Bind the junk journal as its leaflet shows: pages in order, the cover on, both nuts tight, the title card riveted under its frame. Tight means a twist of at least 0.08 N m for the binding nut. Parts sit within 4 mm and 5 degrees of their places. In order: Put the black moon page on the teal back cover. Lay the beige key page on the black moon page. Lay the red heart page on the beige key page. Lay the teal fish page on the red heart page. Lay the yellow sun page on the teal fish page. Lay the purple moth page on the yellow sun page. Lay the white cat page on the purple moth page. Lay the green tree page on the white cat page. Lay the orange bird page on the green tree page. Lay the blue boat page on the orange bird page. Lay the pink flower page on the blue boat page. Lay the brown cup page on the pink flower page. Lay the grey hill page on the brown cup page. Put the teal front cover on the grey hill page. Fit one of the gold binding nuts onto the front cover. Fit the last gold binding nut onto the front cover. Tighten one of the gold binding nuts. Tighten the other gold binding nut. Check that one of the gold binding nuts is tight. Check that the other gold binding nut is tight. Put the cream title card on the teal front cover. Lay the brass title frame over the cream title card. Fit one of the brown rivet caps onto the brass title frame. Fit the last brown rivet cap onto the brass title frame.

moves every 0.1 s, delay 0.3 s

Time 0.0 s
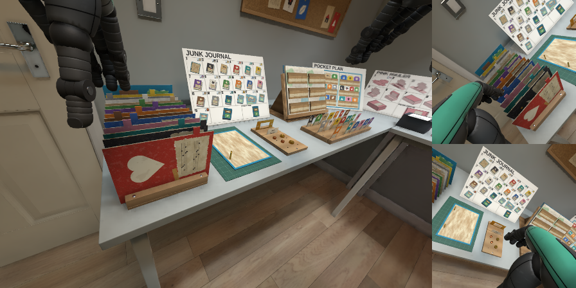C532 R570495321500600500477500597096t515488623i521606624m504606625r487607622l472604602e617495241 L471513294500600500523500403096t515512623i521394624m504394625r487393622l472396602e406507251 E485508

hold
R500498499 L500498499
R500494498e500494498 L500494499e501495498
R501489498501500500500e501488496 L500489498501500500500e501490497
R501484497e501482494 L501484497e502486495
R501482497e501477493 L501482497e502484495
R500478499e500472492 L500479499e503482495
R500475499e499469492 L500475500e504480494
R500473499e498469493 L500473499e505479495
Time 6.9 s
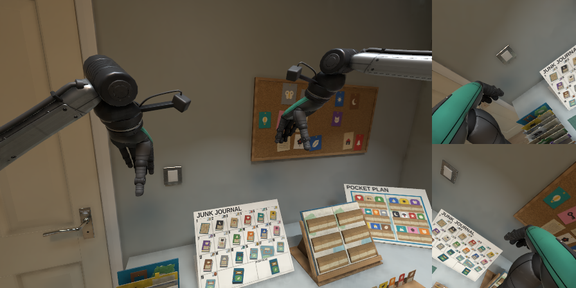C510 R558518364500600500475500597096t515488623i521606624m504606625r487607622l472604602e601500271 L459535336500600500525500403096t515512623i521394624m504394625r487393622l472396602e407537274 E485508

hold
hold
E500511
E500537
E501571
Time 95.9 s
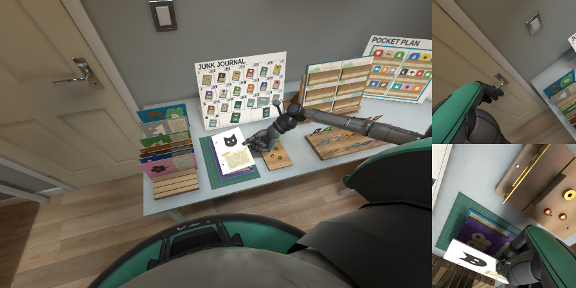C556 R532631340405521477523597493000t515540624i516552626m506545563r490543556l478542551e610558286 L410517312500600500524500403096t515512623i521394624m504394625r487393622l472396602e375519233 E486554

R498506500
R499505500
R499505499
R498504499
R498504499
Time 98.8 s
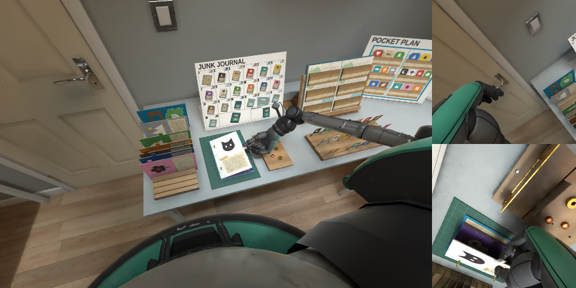C556 R535633341406523473525597496002t515535624i516560626m506544573r490540564l478539557e609558286 L410517312500600500524500403096t515512623i521394624m504394625r487393622l472396602e375519233 E486554

R478470504512488494500l501500501
R475474504512488494500
R473478504513488494500e491496514
R470480503513487494500
R469480503513487494500
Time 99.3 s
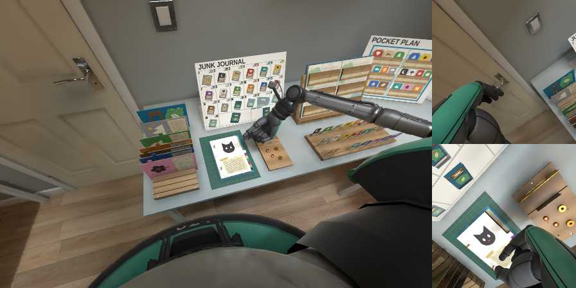C555 R530619342415538463533593519002t515535624i516560626m506544574r490540565l478539559e610553288 L410517312500600500524500403096t515512623i521394624m504394625r487393622l472396602e375519233 E486554

R469480503512488493500
R470480503512488493500
R470481503513488494500
R470482503513488494500
R470484503512488494500
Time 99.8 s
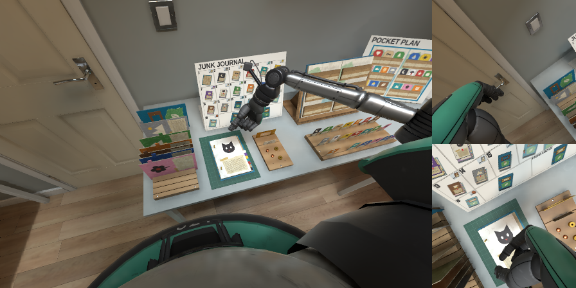C556 R515609344431557456535580548002t515535624i516560626m506544574r490540566l479539560e604552296 L410517312500600500524500403096t515512623i521394624m504394625r487393622l472396602e375519233 E486554

R471486502512488494500
R471488501513488494500
R471490499513488494500
R471492498513488493500e475495515
R471494498513488493500
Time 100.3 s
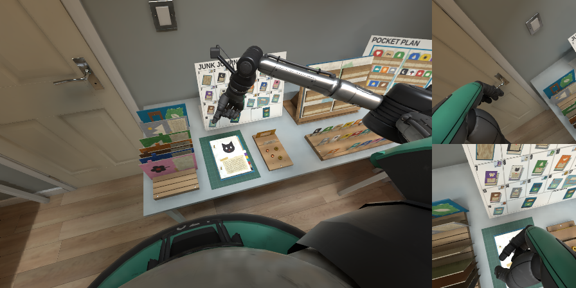C556 R500600346449574457530562572002t515535624i516560626m506544574r490540566l479539560e592553306 L410517312500600500524500403096t515512623i521394624m504394625r487393622l472396602e375519233 E486554

R471496498513488494500
R471499497512488494500
R472500496513488494500
R472501496513488494500
R471502496513488494500
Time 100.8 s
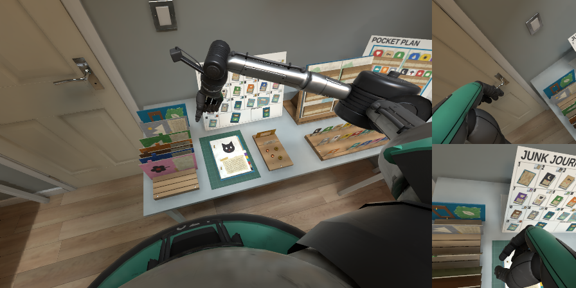C556 R485597346468589467517539590002t515535624i516560626m506544574r490540566l479539560e578551313 L410517312500600500524500403096t515512623i521394624m504394625r487393622l472396602e375519233 E486554

R471503495513488494500e472496506
R472503495513488494500e473494505
R473503496513488494500
R472507494512488494500
R471511493512488494500
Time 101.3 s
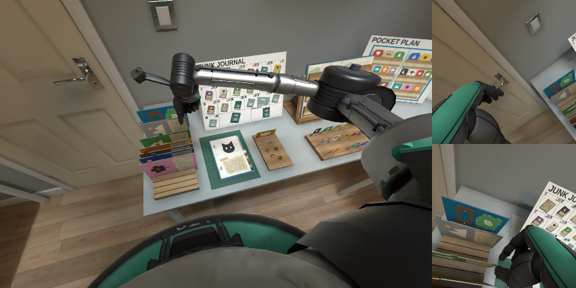C556 R470598344485598484499516599002t515535624i516560626m506544574r490540566l479539560e563550318 L410517312500600500524500403096t515512623i521394624m504394625r487393622l472396602e375519233 E486554

R476516494510491495500
R482519495507494497500
R489517497503497499500
R495512499501499500500
R499506500
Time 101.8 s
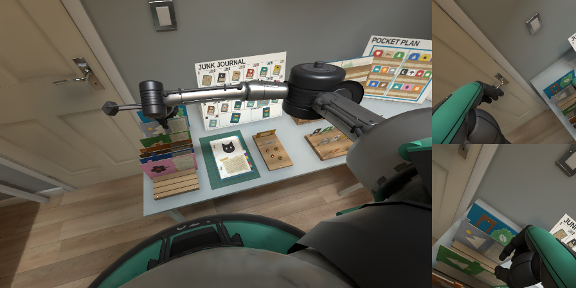C555 R456603343498600504478496598002t515535624i516560626m506544574r490540566l479539560e549550318 L410517312500600500524500403096t515512623i521394624m504394625r487393622l472396602e375520233 E486554

hold
R500500499
hold
R500501500
R500505499e500499501
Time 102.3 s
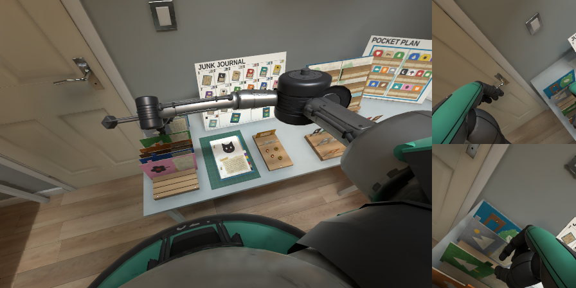C555 R453609342499600507476493597002t515535624i516560626m506544574r490540566l479539560e545553317 L410517312500600500524500403096t515512623i521394624m504394625r487393622l472396602e375520233 E486554

R500510498
R500512498
R500512499
R501511499
R501509499
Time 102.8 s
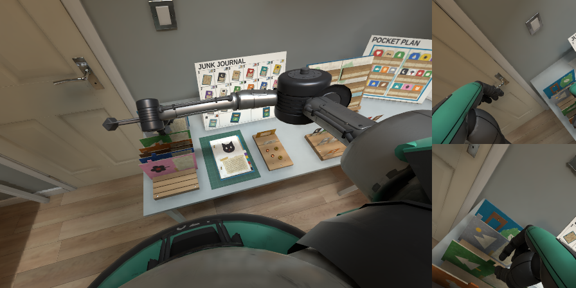C556 R453611341498600507476493597002t515535624i516560626m506544574r490540566l479539560e545552317 L410517312500600500524500403096t515512623i521394624m504394625r487393622l472396602e375519233 E486554

R500507499
R500505499
hold
hold
Rt500503500i500497500
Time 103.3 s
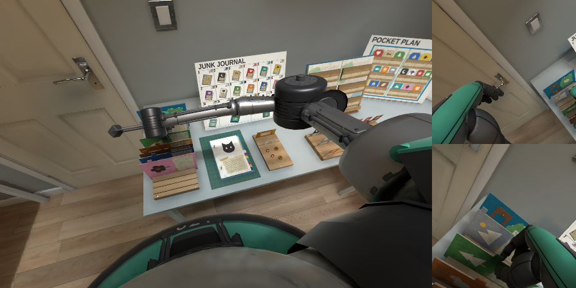C556 R453617341498600507476493597002t515535624i516560626m506544574r490540566l479539560e544555316 L410517312500600500524500403096t515512623i521394624m504394625r487393622l472396602e375519233 E486554

Rt500505500i500495500
Ri500494500
R500500500t500505500i501494500
R500498500t500504500
R500488500t501503499i501495498
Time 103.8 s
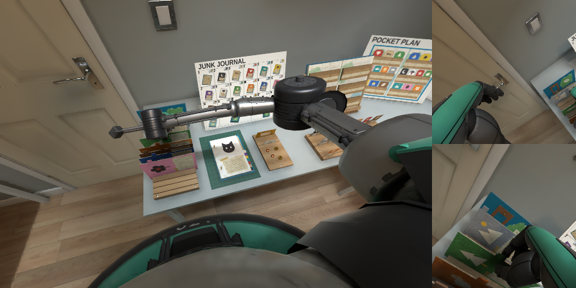C556 R453617341498600507476493597000t515539624i516555626m506544574r490540566l479539560e545555316 L410517312500600500524500403096t515512623i521394624m504394625r487393622l472396602e375519233 E486554

R500474500t501507497i501491496m500500497r500500498l500500497
R500459500t501508496r500500497e503481506
R499449499t501509497i502491497m500500497e502475507
R499445499m500500497r500500497l501500498e500476506
R501446500m500500497r500500497l501501498e500478505
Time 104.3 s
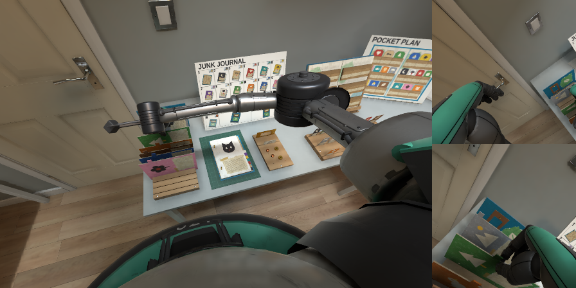C556 R453610341498600507476493597000t515540624i516552625m506544572r490540564l479539558e545554316 L410517312500600500524500403096t515512623i521394624m504394625r487393622l472396602e375519233 E486554

R507451501497502501500m500500497l501501498e506480505
R515460502494506503500m500500497r500500497l500500498e513485504
R524480504490509505500e521497502
R530497505488511506500m500500497r499501497l500500498e528505500
R533506505487512506500
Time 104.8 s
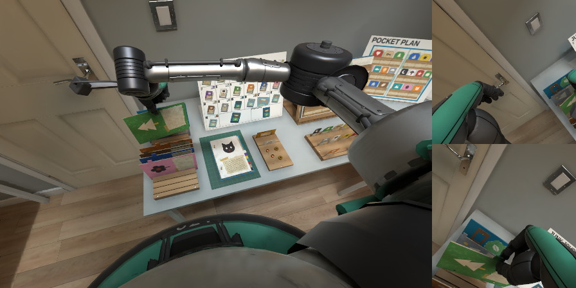C556 R456581341496600503480496598000t515541624i517552626m506544567r491540560l479540554e549540320 L410517312500600500524500403096t515512623i521394624m504394625r487393622l472396602e375519233 E486554

R534507504487513506500
R533508504487513506500m500501498r500501499l500501499
R532508504487512506500
R532508504487512507500
R533508504487513507500t502509497r500502499l500501499
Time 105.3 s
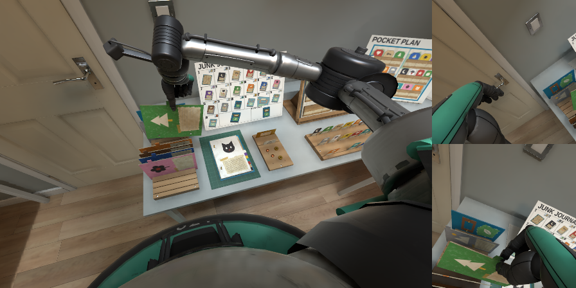C556 R471582342484597484499516599000t515541624i517552626m506544564r490541557l479540552e561544319 L410517312500600500524500403096t515512623i521394624m504394625r487393622l472396602e375519233 E486554

R534508505487513506500
R533508505487512506500e530502487
R531509503487512506500
R530510502487512506500
R529512502487512506500
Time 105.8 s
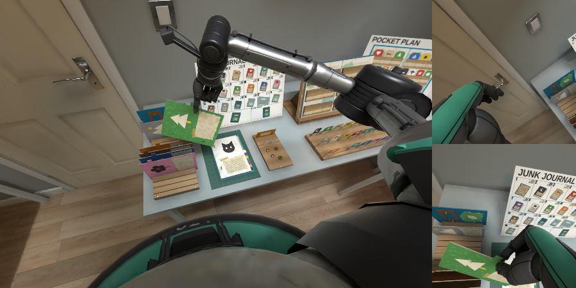C556 R488586344466588468518540590000t515541624i517552626m506545562r490543556l478542551e579549314 L410517312500600500524500403096t515512623i521394624m504394625r487393622l472396602e375519233 E486554

R528513503487512506500
R527515502488512506500
R526517500488512506500
R525517500488511507500
R524518500488511507500
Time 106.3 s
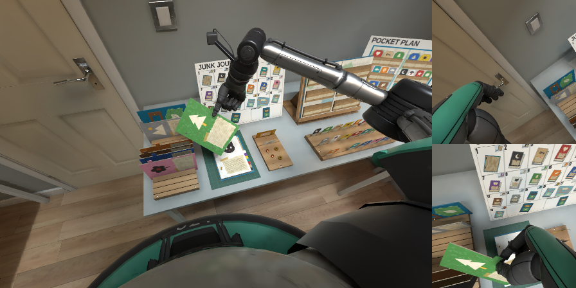C555 R502592345448574458531562572000t515541624i517552626m506545562r490543556l478542551e593551306 L410517312500600500524500403096t515512623i521394624m504394625r487393622l472396602e375520233 E486554

R523518499488511506500
R522520498488512506500
R520521498488512506500
R519522497488511506500
R518524496489511506500
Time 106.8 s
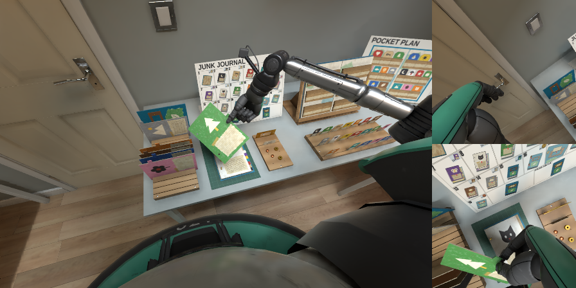C555 R515601344431557456535580549000t515541624i517552626m506545562r490543556l478542551e603553297 L410517312500600500524500403096t515512623i521394624m504394625r487393622l472396602e375520233 E486554

R516525495489511505500
R515526495489511505500t503509497i500492497
R513527495489511506500
R513529494489511506500
R514529494489511506500e502505495
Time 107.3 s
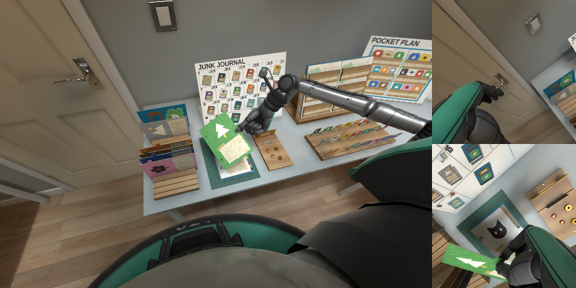C555 R524613343417540462533591523000t515541624i517552626m506545562r490543556l478542551e608554290 L410517312500600500524500403096t515512623i521394624m504394625r487393622l472396602e375520233 E486554

R512526495490509505500
R510521496492508504500
R507515497494506502500
R505510498496504501500
R502505499
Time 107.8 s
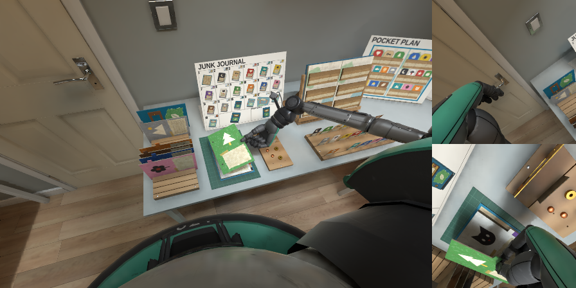C556 R530627340407524473525597498000t515540624i516552625m506545562r490543556l478542551e610557286 L410517312500600500524500403096t515512623i521394624m504394625r487393622l472396602e375519233 E486554

hold
hold
hold
R501502499501501501500
R501505499502501501500
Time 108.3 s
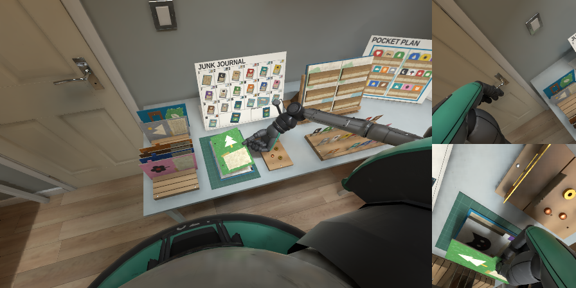C556 R532631340405521476523597492000t515540624i516552625m506545562r490543556l478542551e609559285 L410517312500600500524500403096t515512623i521394624m504394625r487393622l472396602e375519233 E486554

R501506500502501501500
R500506500
R499506500
R498505499
R497504499
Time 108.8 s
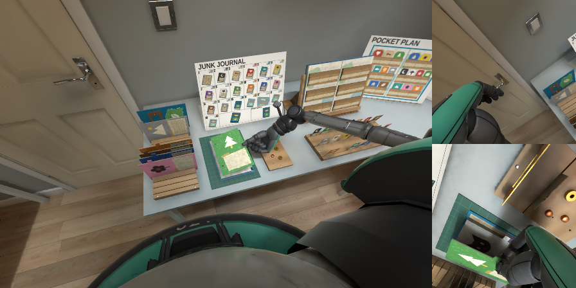C556 R532633340405520478522597494000t515540624i516552625m506545562r490543556l478542551e610559285 L410517312500600500524500403096t515512623i521394624m504394625r487393622l472396602e375519233 E486554

R498504499
R499505500
R500505500
R500503500
R500501500
